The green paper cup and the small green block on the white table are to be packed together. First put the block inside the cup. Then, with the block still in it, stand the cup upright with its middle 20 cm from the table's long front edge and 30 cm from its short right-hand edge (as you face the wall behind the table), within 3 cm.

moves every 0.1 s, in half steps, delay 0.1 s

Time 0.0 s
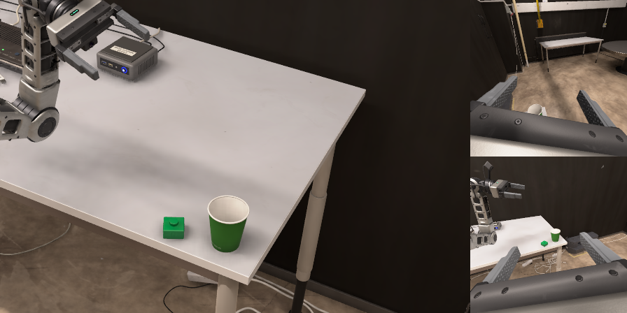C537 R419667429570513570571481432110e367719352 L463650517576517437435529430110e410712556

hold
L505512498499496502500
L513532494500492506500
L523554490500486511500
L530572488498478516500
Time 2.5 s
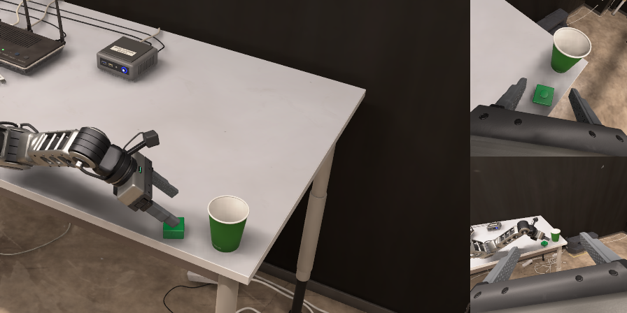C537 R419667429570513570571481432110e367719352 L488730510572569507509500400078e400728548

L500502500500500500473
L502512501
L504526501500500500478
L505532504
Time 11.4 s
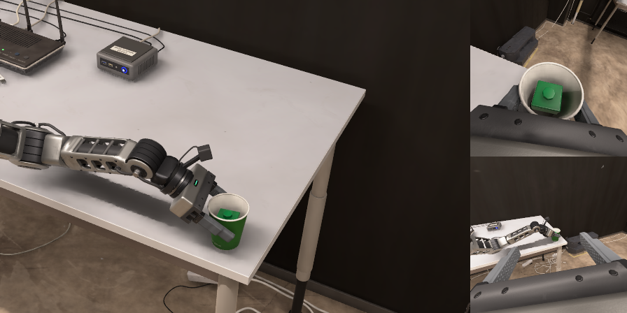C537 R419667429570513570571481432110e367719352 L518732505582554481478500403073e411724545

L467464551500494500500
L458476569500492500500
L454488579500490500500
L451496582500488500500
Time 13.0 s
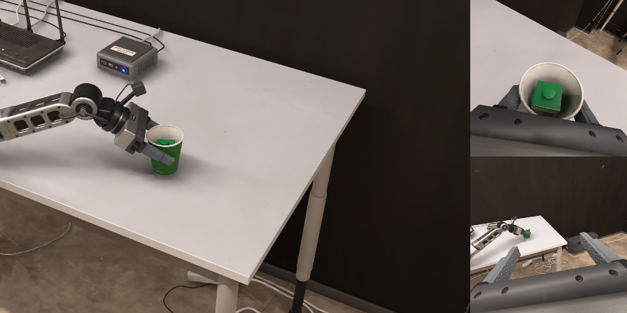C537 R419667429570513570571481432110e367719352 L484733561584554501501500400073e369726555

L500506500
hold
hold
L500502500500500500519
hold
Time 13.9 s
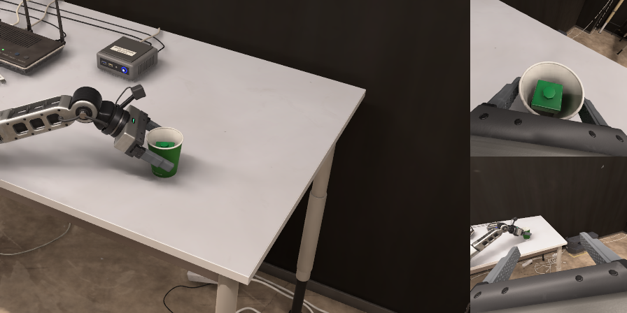C537 R419667429570513570571481432110e367719352 L483735561584554501501500400106e368727554

L468466500
L460450499
L455438499
L455428499500500496500
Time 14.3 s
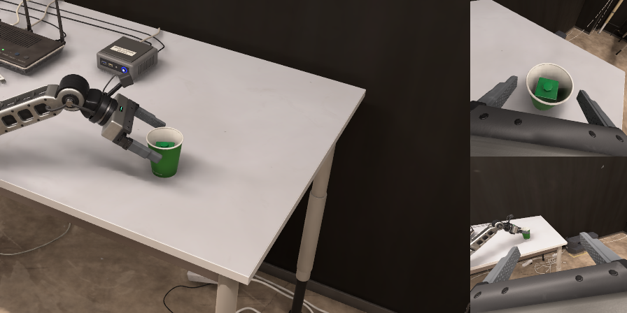C537 R419667429570513570571481432110e367719352 L476726561584554501501500400110e364726555

L460424499
L466426499500500496500
L472436500500500496500
L478450500
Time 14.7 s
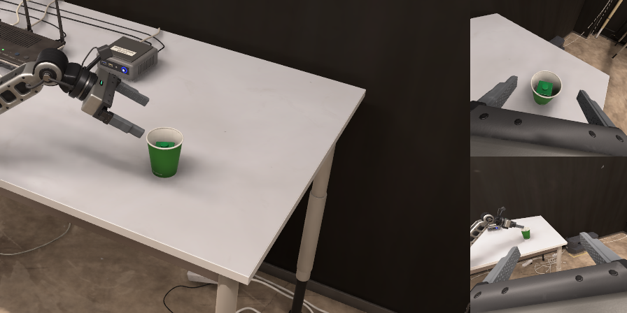C537 R419667429570513570571481432110e367719352 L467710561586551501501500400110e360723556

L487468499501500498500
L496486500
hold
hold
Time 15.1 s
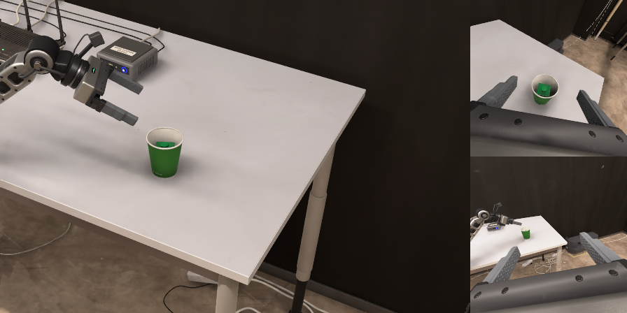C537 R419667429570513570571481432110e367719352 L465704561587550501501500400110e360722557

hold
hold
hold
hold
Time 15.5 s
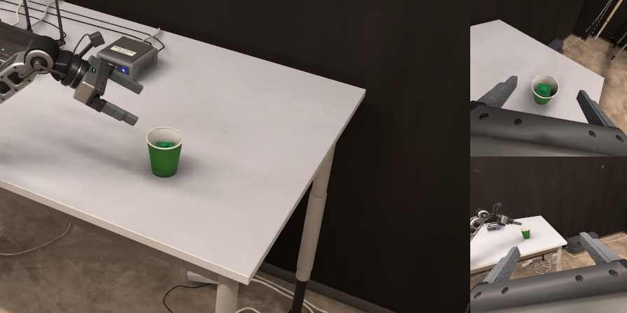C537 R419667429570513570571481432110e367719352 L465704561587550501501500400110e360722557

hold
hold
hold
hold
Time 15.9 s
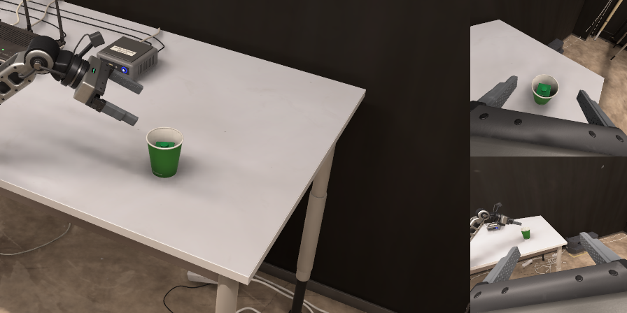C537 R419667429570513570571481432110e367719352 L465704561587550501501500400110e360722557

done
